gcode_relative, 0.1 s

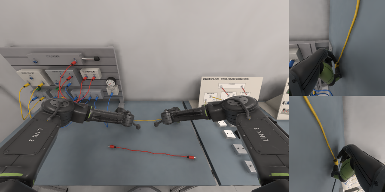R 548 -250 856, 3 -71 -71, 100 5 0, 13, tips 17 27 107, 17 67 108, 6 43 74, -10 41 65, -21 39 59. L 550 203 853, 10 70 -71, -99 14 0, 2, tips 18 -34 106, 19 -58 108, 7 -44 65, -10 -41 57, -21 -40 52. Base. Head 0 40. Camera 109 0 1441, 76 0 -65, 0 -100 0

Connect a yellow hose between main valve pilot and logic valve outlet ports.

T1 G91 G1 X0.4 Y0.0 Z-1.4 A0.0 B0.0 C0.0 S12.8
T2 G91 G1 X0.0 Y0.0 Z0.0 A0.0 B0.0 C0.0 S0.0
